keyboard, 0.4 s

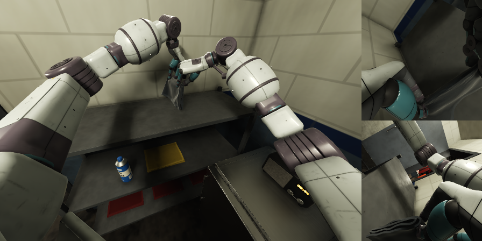R -4 183 628, -42 78 46, -90 -31 -29, 0, tips 20 44 154, 25 67 156, 9 56 78. L -51 182 769, -46 87 17, -83 -35 -44, 0, tips 21 -44 154, 25 -65 155, 9 -56 79. Head 25 33. Camera 1564, 0 54 84, 100 0 0

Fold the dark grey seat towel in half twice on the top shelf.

R> d49 f31 w19 j2 L> d50 f32 w18 j1
